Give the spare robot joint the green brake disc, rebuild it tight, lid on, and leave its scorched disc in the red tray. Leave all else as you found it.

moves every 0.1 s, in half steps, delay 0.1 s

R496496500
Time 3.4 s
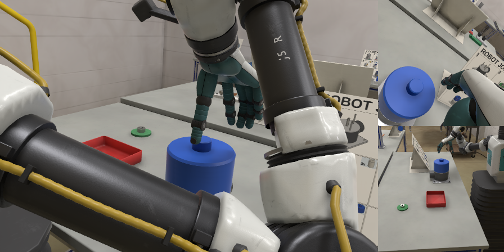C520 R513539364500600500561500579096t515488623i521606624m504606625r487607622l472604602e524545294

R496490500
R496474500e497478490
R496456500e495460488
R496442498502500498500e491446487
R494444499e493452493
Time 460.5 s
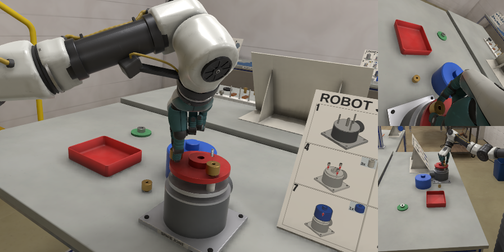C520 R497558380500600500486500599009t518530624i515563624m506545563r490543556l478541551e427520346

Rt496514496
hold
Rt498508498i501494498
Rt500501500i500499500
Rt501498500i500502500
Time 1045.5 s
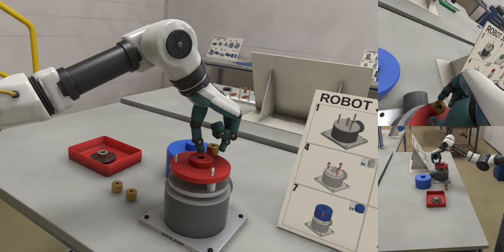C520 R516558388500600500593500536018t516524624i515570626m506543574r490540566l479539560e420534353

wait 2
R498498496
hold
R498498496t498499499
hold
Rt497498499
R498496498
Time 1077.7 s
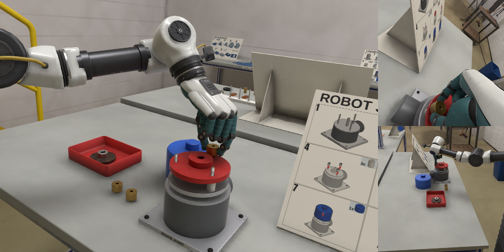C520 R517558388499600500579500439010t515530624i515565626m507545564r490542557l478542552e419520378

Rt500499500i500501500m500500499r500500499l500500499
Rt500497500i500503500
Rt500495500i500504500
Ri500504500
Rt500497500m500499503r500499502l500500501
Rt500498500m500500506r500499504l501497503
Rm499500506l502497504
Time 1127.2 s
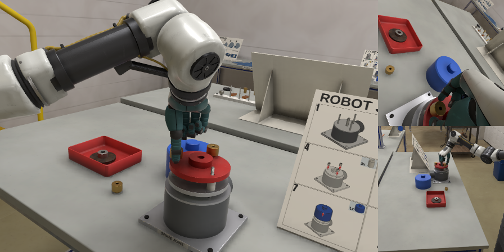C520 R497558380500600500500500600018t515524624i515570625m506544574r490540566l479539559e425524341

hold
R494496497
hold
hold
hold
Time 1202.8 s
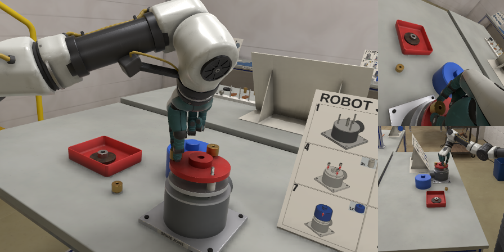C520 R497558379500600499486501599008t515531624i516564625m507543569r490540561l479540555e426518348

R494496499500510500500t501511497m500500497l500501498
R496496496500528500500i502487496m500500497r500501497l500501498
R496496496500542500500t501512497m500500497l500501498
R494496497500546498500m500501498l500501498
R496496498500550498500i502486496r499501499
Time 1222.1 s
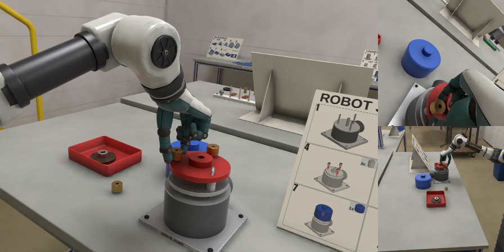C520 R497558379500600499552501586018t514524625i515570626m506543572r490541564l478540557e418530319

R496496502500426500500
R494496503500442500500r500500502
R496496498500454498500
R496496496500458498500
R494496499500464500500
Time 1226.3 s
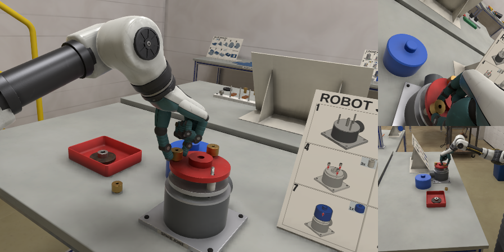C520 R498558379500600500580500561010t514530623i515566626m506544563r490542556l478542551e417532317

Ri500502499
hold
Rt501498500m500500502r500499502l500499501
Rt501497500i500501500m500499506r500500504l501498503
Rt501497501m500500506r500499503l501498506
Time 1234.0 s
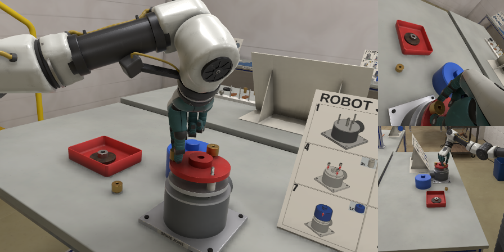C520 R497558379500600500485500599011t515529625i515566626m506544574r490540566l479539559e427517349

Rt501513496i502489497m500500497r500500497l500500497
Rt501514496i502487497l501500497
Rm500500497r500500497
R494496499500506500500t501514496i502488496m500500497r500500497l501501498
R494496499500522500500m500500497l500500498
R494496499500536498500m500500497r500500497l500500498
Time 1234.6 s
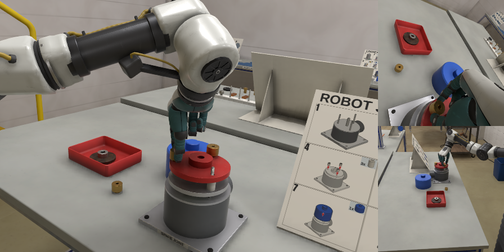C520 R497558379499600500488500599009t515530624i516563625m506544569r490540561l479540555e427518348

R492496497500544498500m500500497l500500498
R494496499500544500500t503514496m500500497r500501497l500501498
R496496498500556500500
R496496498500572500500m500500497r500501498l500501498
R494496499502584500500
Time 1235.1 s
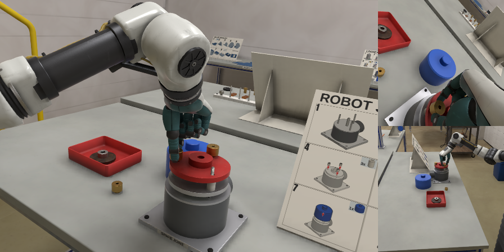C520 R497558379500600499529501596008t514531624i516564625m507544565r490541558l479540553e422529331

R494496499502588500500
R496496500502584500500m500501499r500501499l500501499
R496496500500558500500
R496496500500526500500
Rt505512496r500501499
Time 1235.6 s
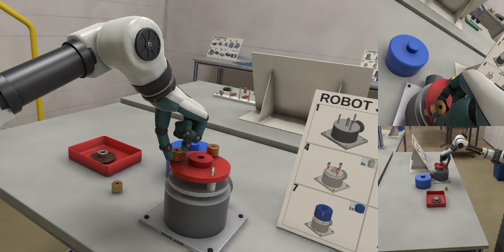C520 R497558380499600500579501561008t513532624i516565625m507545563r490542556l478542551e417532317

hold
hold
Rt502506499i500493499
Rt499500500i500499500
Rt499498500i500502500
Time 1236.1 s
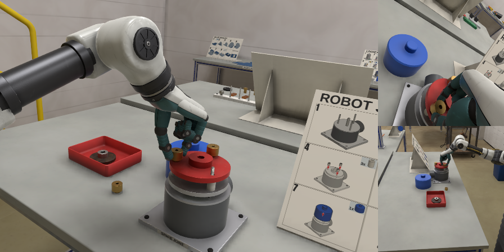C520 R497558380500600500580500561009t514531624i515565625m507545563r490542556l478542551e417532317

R498496498t500496500i501504500
hold
hold
Rt501496500i499500500m500499505r500498504l500499501
Ri499500500m500498507r500499504l500498505
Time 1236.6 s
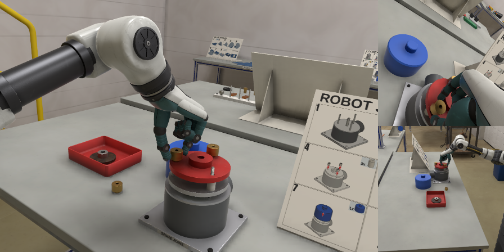C520 R497558380499600500580501561015t513527624i516569625m507545563r490542556l478542551e417532317

Rm500498508r500498507l500498504
Ri500501500m500500506l501499506
R498496500500482500500m500500502r500499504
R498496500500448500500m500500502l501500504
R498496500500422500500m500500502r500500502l500500502
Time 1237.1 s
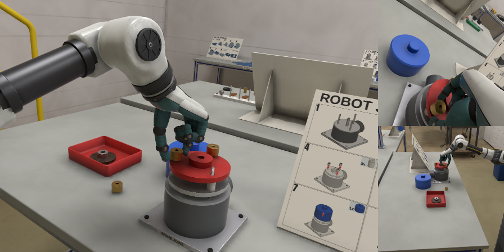C520 R497558380499600500574501567017t514524624i515570625m507543572r490540564l479539558e417532318

R498496500500414500500
R498496500500414500500r500500502
R496494502502424500500
R494496503502440500500
R494496501500450498500
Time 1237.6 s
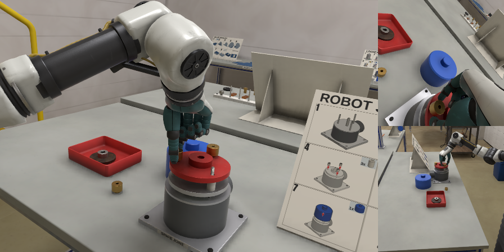C520 R497558379499600500516500599017t514524624i515570625m507543574r490540566l479539559e422528332

R496496498498454498500
R494494501498462498500
R492496501500478500500
R492496499
hold
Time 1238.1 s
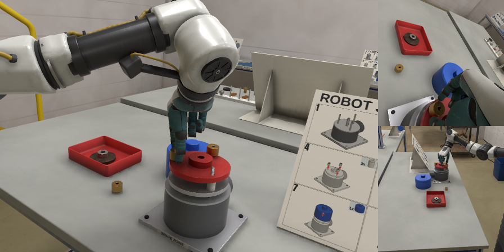C520 R497558380499600500485500599017t514524624i515570625m507543574r490540566l479539559e427518348

hold
Rt501503500i500496500
hold
Rt501504500i500495500
Ri500495500
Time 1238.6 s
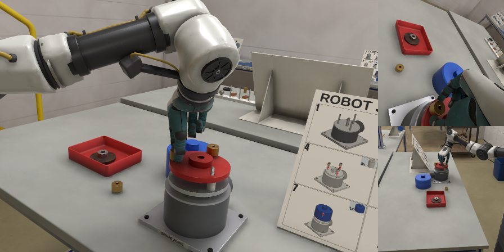C520 R497558379500600500485500599013t515527624i515566625m507543574r490540566l479539559e427517348

Rt500503501
Rt500501500i500498499r500500499
Rt501507498i501493497m500501498r500501498l500500499
Rt501512496i502488496m500500497r500500497l501500497
Rt501512496i502488496m500500497r500500497
Rt501512497i502487497m500500497r500500497
Rm500500497r500500497l500500498
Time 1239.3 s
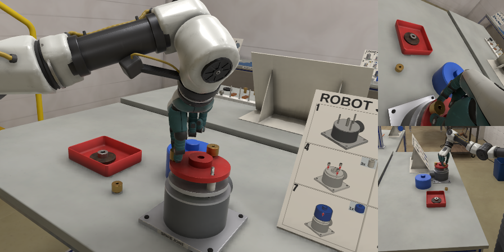C520 R497558379500600500486500599009t516529624i516564625m507543571r490540563l479539557e427517348

Rm500500497r500500497l500500498
R492496499500502500500m500500497r500500497l500500498
R494496499500516500500m500500497r500500497l500501498
R494496497500534498500
R494496497500544498500i501489496m500500497r499501498l500501498
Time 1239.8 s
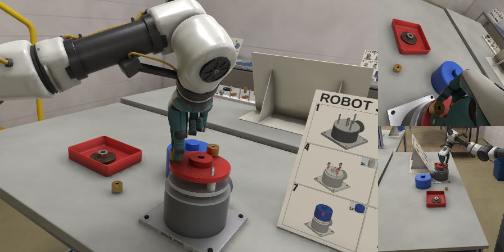C520 R497558380500600500492500600009t515529624i516563625m507544566r491540559l479540553e426519346

R494494497500546500500
R496496496500554500500
R496496498500570500500i502488496m500501499r500501499l500501499
R496496498500584500500
R496496498502590500500
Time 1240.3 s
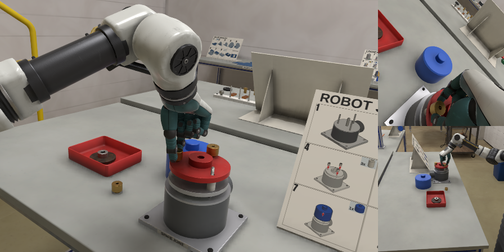C520 R497558380500600499540501592009t514530624i515564625m507544563r490541557l478541552e421529327

R496496500502586500500r500502499
R496496500502562498500
R496496500500530498500
hold
hold
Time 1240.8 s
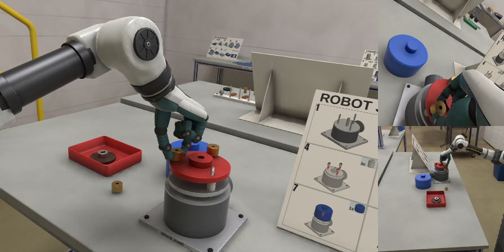C520 R498558380500600500579500561009t513531624i516564625m507545563r490543556l478542551e417532317

Rt504509498i501489497
Rt501504499i500495499
Rt500499500i500501500
Rt499497500i500503500
Rt500496500i501504500
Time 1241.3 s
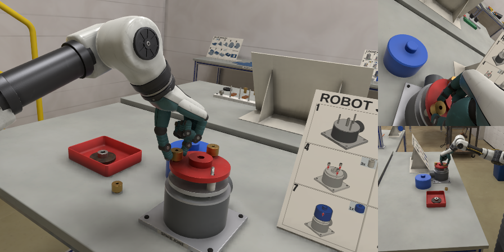C520 R498558380500600500579500561011t513530624i515565625m507545563r490543556l478542551e417532318

hold
Rt500497500i500501500m500500501r500499501l500500501
Rt501498500i499501500m500499505r500498504l501498503
Rt501498500m500500506r500499503l500499503
Rm499500506r500499506l501498505
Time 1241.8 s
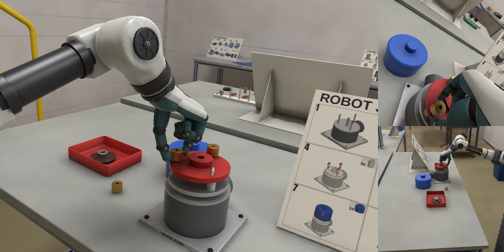C520 R498558380500600500579500561016t514525624i515569625m507544566r490541558l478541553e417532318

R498496500500498500500i500501500m499500506r500499505l500499504
R498496498500472500500m500500502r500500504l500500503
R498496498500440500500t501499501m500500502r500500502l500500502
R498494496500418500500m500500502r500500502l500500502
R498496498500412500500r500499502
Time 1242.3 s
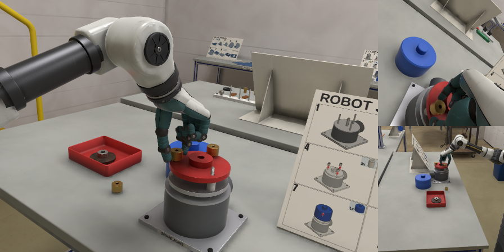C520 R497558379500600499561501579018t515524624i515570625m506544572r490541564l478540558e418531318

R498496500500414500500m500500502
R496496504500430500500
R494496505500446500500
R494496501500454500500
R496496496500456498500
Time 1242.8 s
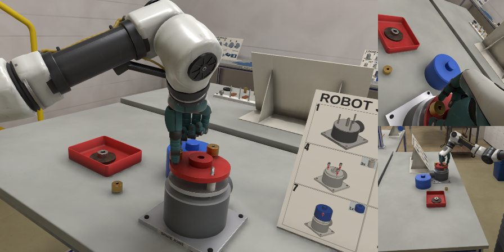C520 R497558380499600500505500600019t515523625i515570625m506544574r490540566l478539559e424526336

R494494499500466498500
hold
R492496501498494500500
hold
R494496499
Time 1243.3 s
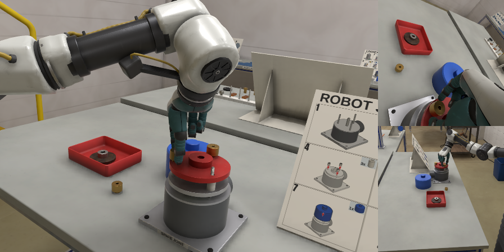C520 R497558379500600500485500599019t515523625i515570625m506544574r490540566l478539559e427518348

hold
hold
Rt500506500i500496500
hold
Rt500506500i500496500
Rt500501500i500496500
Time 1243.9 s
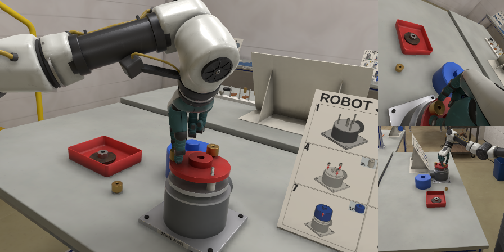C520 R497558379500600499485501599013t515527625i515568625m506544574r490540566l478539559e427517349

Rt500504499i500498500
Rt501509497i501493498m500500498r500501498l501500498
Rt501511497i501492498m500500497r500500497
Rm500500497l501500497
Rt501511498i501491498m500500497r500500497
Rm500500497r500500497l500500498
Rm500500497r500500497l500500498
Rt501511497m500500497r500500497l500500498
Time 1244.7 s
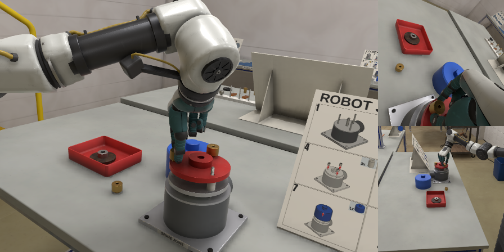C520 R498558379500600499485501599010t515530625i515565625m507544570r490540562l479540556e427517349

R494496499500504500500
R494496499500520500500m500500497r500501497l500501498
R494496499500536498500
R492496499500544498500m500500497l500501498
R492496499502544500500t502511497i502490497m500501498r499501499
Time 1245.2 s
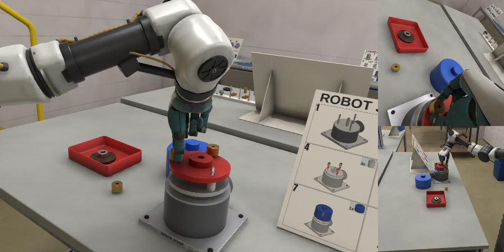C520 R498558379500600499498501600009t515530624i515564625m507544565r490541558l479540553e425523342

R496496500502554500500t503513496i502488496m500501498l500501499
R496496500500570500500t503511497i501490497l500501499
R496496500500584500500t503512497i501490497r500501499
R496494500502588500500t503509498i501493498
R496494500502586500500t503511497i501491497r500502499
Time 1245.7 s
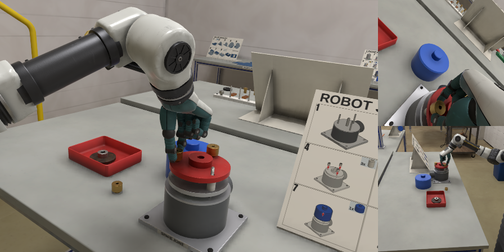C520 R497558380499600499548502588009t514531624i516564625m507545563r490542557l478542551e419530323

R496494500502560500500t503512497i501489497
Rt503513496i501487496
Rt503511497i501490497
Rt504507498i501494498
Rt504505499i501496499r500500501
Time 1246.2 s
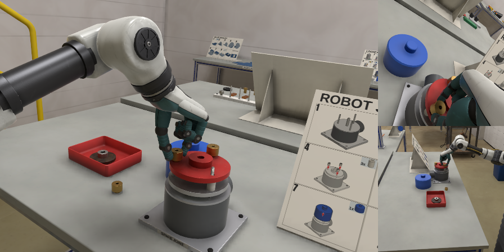C520 R498558380499600500580501560009t514531624i515564625m507545563r490543556l478542551e417532318

Rt503505499m500500501r500499501l500500501
Rm500500502
R498494502r500499501l501499501
hold
hold
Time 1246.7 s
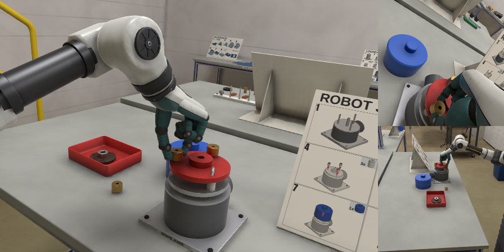C520 R498558380499600500580501561010t516530625i516564625m507545565r490542557l478541552e417533318

Rt501508498i500494499
Rt501507498i500495499
hold
Rt501504499i501498499
Rt500501500i501500500
Rt500498500i500502500
Rt500496500i499504500
Rt500496500i499504500
Ri500502500
Rt500497500i500501500m500499504r500498503l500499503
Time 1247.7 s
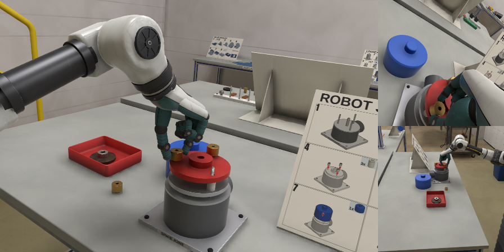C520 R498558380499600500579501561016t515526625i515568625m507545565r490542558l479541552e417533319

Ri500501500m500499507r500497504l500499504
Rt500499500m500499507r500499506l500499503
Rm500500502r500500504l500500502
R496496500500486500500m499500502r500501503l500500502
R496498498500452500500m499500502r500500502
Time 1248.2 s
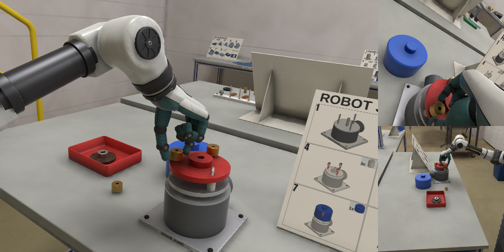C520 R498558380499600500580501561018t515523625i515570625m507543572r490540563l478540556e417533319

R498496498500426500500r500500502l500500502
R500494498500414498500m500500502
R498494500500412498500
R496496502500424500500l501499501
R494496503500440500500
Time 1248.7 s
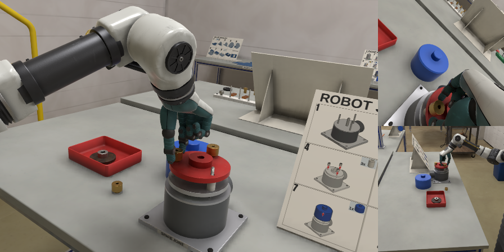C520 R498558379500600499534501594018t515523625i515570625m506543574r490540566l478540558e421529327

R494496501500452500500
R496494498500458498500
R496494498500460500500
R494496501500472500500
hold
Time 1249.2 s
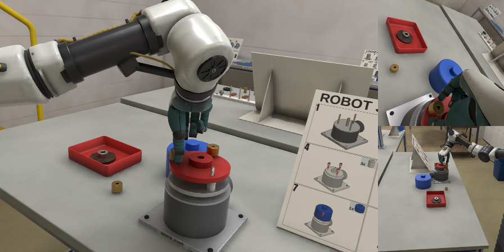C520 R498558379500600500491500600018t515523625i515570625m506543574r490540566l479539559e426520346

hold
hold
hold
hold
R492496499
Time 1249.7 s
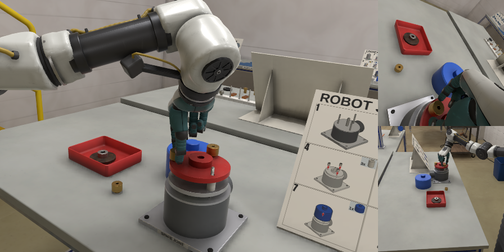C520 R498558380499600500486500599018t515523625i515570625m506543574r490540566l479539559e427516349

R490496499
hold
hold
hold
Rt500506500i500496501
